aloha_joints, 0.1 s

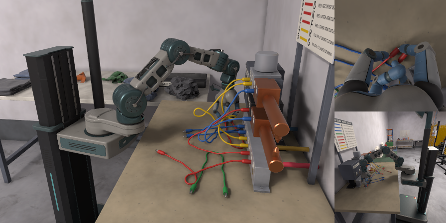R joints 10 -56 42 75 -4 62 35, 544 328 31, -1 4 -100, 97 25 0, 17, tips 0 -18 158, 45 0 158, 0 18 157, 23 0 98. Torso joints 556. Base. Camera 758 -962 601, -35 86 -38, 93 36 -2
[0.173, -0.985, 0.733, 1.301, -0.064, 1.085, 0.612, 0.11, 0.000, -0.018, 0.158, 0.045, 0.000, 0.158, 0.000, 0.018, 0.157, 0.023, 0.000, 0.098, 0.556, 0.000, 0.000, 0.000]

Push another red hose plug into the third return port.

[0.174, -0.987, 0.747, 1.308, -0.059, 1.064, 0.608, 0.11, 0.000, -0.018, 0.158, 0.045, 0.000, 0.157, 0.000, 0.018, 0.157, 0.023, 0.000, 0.099, 0.556, 0.000, 0.000, 0.000]
